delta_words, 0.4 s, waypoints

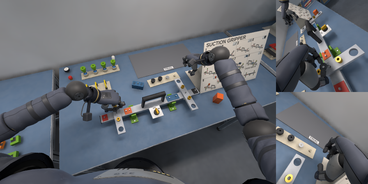R 278 553 508, -1 100 2, -29 -2 96, 20, tips 16 23 107, 17 72 107, 6 44 74, -10 40 66, -21 40 59. L -112 586 281, 3 100 1, -95 3 -30, 9, tips 18 -28 106, 18 -61 108, 6 -44 67, -10 -41 60, -21 -40 54. Base. Head 6 57. Camera 689, 0 84 55, 100 0 0

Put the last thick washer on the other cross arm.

R left 53 down 48 away 43 ccw 1 open 1t500500500i500501500m500500500r500500500l500500501 L right 1 down 8 near 2 tipaway 0 close 3t500498499i500503499m500500500r500500500l501500500 B500500500 E500500
